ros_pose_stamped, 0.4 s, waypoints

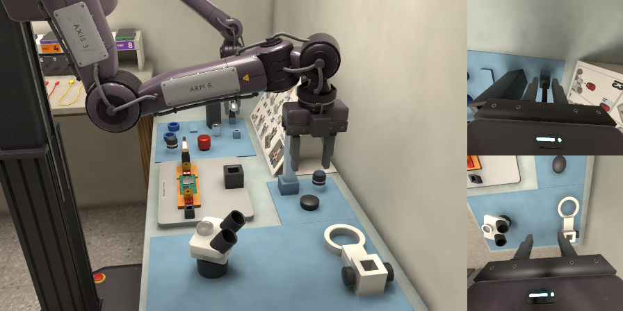R 501 -279 237, 0 0 -100, 100 0 0, 50. L 434 424 49, 0 0 -100, 100 3 0, 28. Base. Camera 269 -968 655, 10 86 -49, 99 -12 -1
right_pose: {position: {x: 0.5012, y: -0.2793, z: 0.2373}, orientation: {x: 0.707, y: 0.707, z: 0.003, w: 0.001}}
right_gripper: {position: 0.0505}
left_pose: {position: {x: 0.4337, y: 0.4245, z: 0.0490}, orientation: {x: 0.697, y: 0.717, z: 0.000, w: 0.001}}
left_gripper: {position: 0.0276}
base: {forward: 0.0000, left: 0.0000, turn_left: 0.000}

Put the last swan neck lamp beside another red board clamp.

right_pose: {position: {x: 0.5013, y: -0.2795, z: 0.2372}, orientation: {x: 0.707, y: 0.707, z: 0.003, w: 0.000}}
left_pose: {position: {x: 0.4330, y: 0.4256, z: 0.0512}, orientation: {x: 0.697, y: 0.717, z: -0.001, w: 0.001}}
left_gripper: {position: 0.0078}
base: {forward: -0.0001, left: 0.0001, turn_left: 0.000}
